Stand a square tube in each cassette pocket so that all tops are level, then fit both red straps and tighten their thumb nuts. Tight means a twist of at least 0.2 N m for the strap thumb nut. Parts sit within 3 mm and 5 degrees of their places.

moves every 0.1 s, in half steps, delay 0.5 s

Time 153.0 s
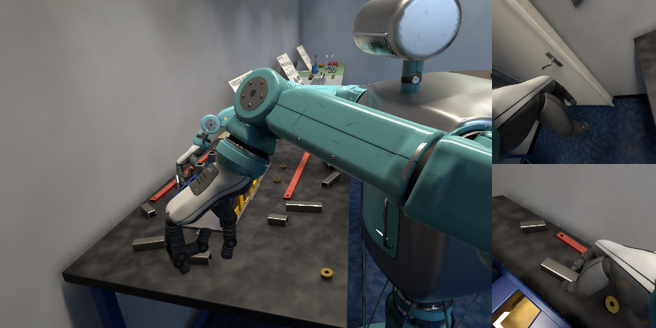C523 R441622495511589455402518511011t515529624i515565625m506544569e529559528 L481571334500600500592500539029t515483625i515424626m506456574e553536290

hold
R500488498506500500500m500501499
R500476496514500499500
R498468492524500495500
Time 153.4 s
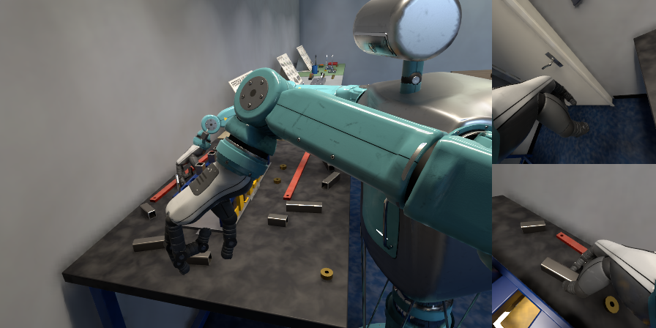C523 R441622495511589455402518511011t515529624i515565625m506544565e530559528 L481571334500600500592500539029t515483625i515424626m506456574e553536290

R498464488532500493500
R497464484536500491500
R497466484538500491500
R497472482538500491500
R495474482538500493500
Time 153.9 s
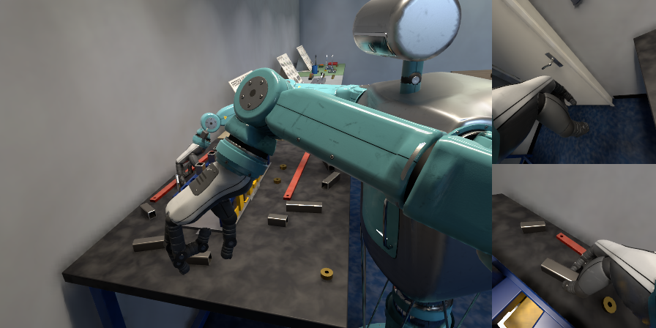C523 R441619494511591460402517512011t515529624i515565625m506544563e529557527 L481571334500600500592500539029t515483625i515424626m506456574e553536290

R495478480538500493500
R495480480536500493500
R498488488522500495500
R500494496
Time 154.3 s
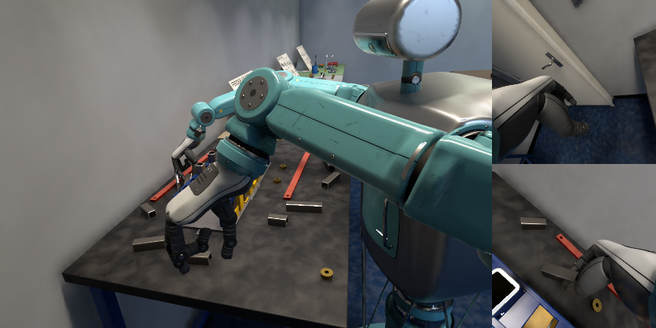C523 R441613493516597483403519517011t515529624i515565625m506545563e525549521 L481571334500600500592500539029t515483625i515424626m506456574e553536290

hold
hold
Rt500511497i502488496
hold
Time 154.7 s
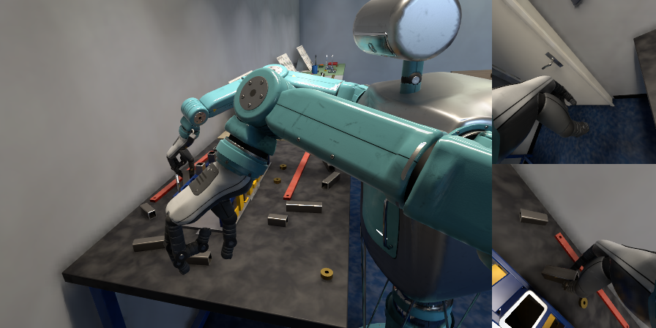C523 R440608490521597509404519522011t516529624i515565625m506545563e519543511 L481571334500600500592500539029t515483625i515424626m506456574e553536290

hold
hold
R500500500
hold
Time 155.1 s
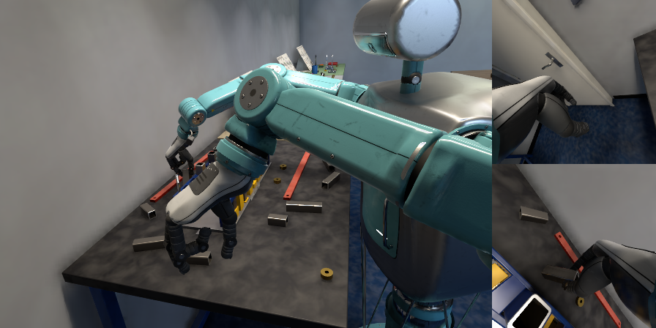C523 R440608489522597513404519523011t516529624i515565625m506545563e518542509 L481571334500600500592500539029t515483625i515424626m506456574e553536290

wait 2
R502474498502500502500t501519494i503481493m500500501 L502500502
R504444494504502504500t502529489i505471488 L502498502500502500500
R509418482507504514500i505471487 L502498502
R513408468511506522500t503530488i505470487m500501500e522438499
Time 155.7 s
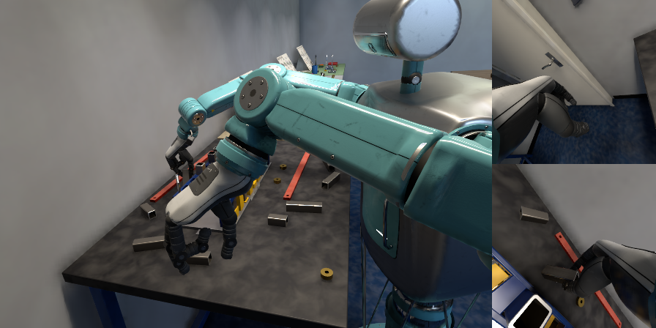C523 R440608489522597513404519523011t515529624i515565625m506545563e518542509 L481571334500600500592500539029t515483625i515424626m506456574e553536290

R520406455513508527500e520438493
R526412441513508527500m500500499e517442483
R531424429515508525500
R533434421517508525500
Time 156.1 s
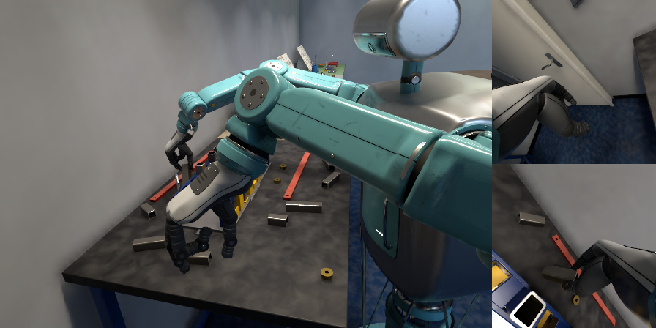C523 R441603489521597514404517523010t515530624i515564625m506544563e519540510 L482571335500600500592500538029t515483625i515424626m506456574e553536290

R535442415517506525500
R535448415517506525500
R531458425513506521500t506530488
R524470441511504514500
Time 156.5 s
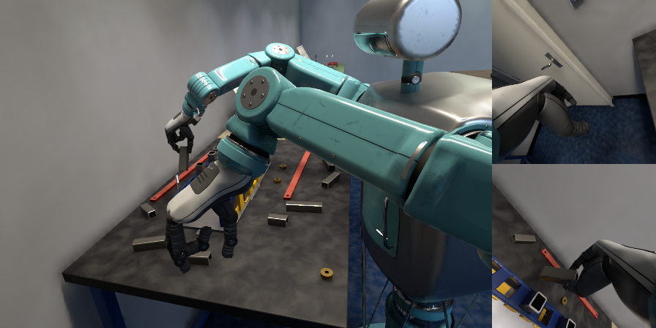C523 R445582479501597523405495529010t514530624i517564625m506545563e523528509 L482571335500600500592500538029t515483625i515424626m506456574e553536290

R518484457
R511492468504502502500
R507498482
R502502494500500500500
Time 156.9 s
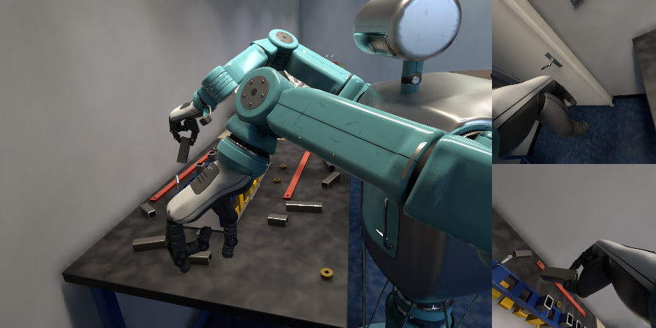C523 R451570462485593535409474532010t514530624i517564625m506545563e523518498 L482571335500600500592500538029t515483625i515424626m506456574e553536290

hold
R500500500
hold
hold
